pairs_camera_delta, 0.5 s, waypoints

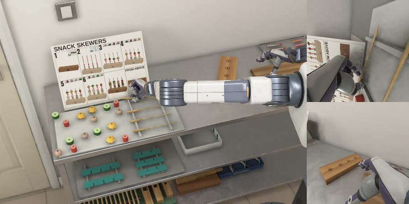R 510 -154 1747, -47 65 59, -30 -75 59, 96, tips 15 -12 123, 21 106 124, 4 106 125, -13 107 122, -28 104 102. L -98 -22 1801, -69 53 48, 3 69 -72, 5, tips 16 -32 124, 16 -61 124, 6 -43 74, -10 -40 65, -21 -39 59. Base. Camera 1261, -1 -72 -69

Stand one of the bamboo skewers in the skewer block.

R: position x=+0 y=+0 z=+0 | L: position x=+1 y=+0 z=+1 rotation rx=+0.1 ry=+0.0 rz=+0.0 grip=+3 thumb thumb_x=-1 thumb_y=+2 thumb_z=+1 index index_x=-1 index_y=-3 index_z=+1 middle middle_x=+0 middle_y=+0 middle_z=+1 ring ring_x=+0 ring_y=+0 ring_z=+1 little little_x=+0 little_y=+1 little_z=+0 | base forward=+0 left=+0 turn_left=+0.0
